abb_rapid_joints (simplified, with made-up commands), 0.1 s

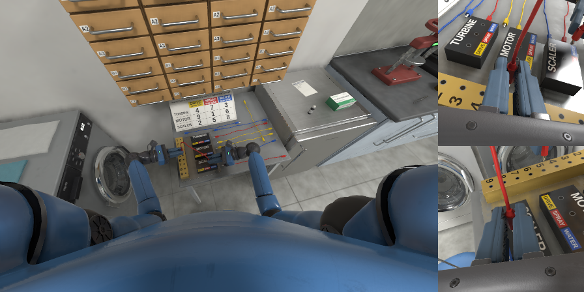R joints -6 -1 95 69 -88 96, 423 29 93, -3 93 -36, 100 3 0, 12. L joints 28 2 91 71 -97 90, 482 191 91, 35 -88 -32, -93 -37 0, 12. Torso joints 624. Base. Camera 97 -3 794, 50 -2 -86, -4 -100 0
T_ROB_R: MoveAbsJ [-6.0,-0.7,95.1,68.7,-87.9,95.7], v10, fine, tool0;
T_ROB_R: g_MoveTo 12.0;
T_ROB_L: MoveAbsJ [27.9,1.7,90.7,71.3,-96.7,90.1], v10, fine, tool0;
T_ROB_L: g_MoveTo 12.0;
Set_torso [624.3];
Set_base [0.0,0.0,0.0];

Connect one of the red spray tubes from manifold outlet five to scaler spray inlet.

T_ROB_R: MoveAbsJ [-7.8,-0.1,91.0,71.7,-85.5,92.2], v200, fine, tool0;
T_ROB_R: g_MoveTo 0.1;
T_ROB_L: MoveAbsJ [29.7,2.3,86.5,73.8,-96.7,86.6], v200, fine, tool0;
T_ROB_L: g_MoveTo 0.5;
Set_base [0.0,0.2,0.0];
